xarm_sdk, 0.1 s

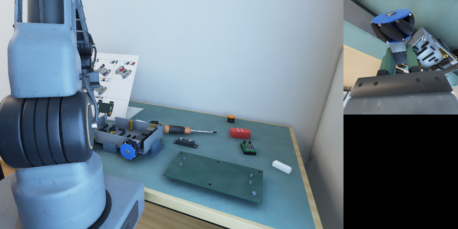R 440 221 127, 0 0 -100, 63 -77 0, 26. Base. Camera -190 -256 362, 91 23 -35, 26 -97 3
arm.set_servo_cartesian([440.3, 220.9, 127.3, -179.9, -0.1, 39.2])
arm.set_gripper_position(232)
base.move(0.0, 0.0, 0.0)

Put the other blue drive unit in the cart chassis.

arm.set_servo_cartesian([441.1, 200.8, 126.2, -179.9, -0.1, 27.2])
arm.set_gripper_position(0)
base.move(0.2, 0.0, 0.0)
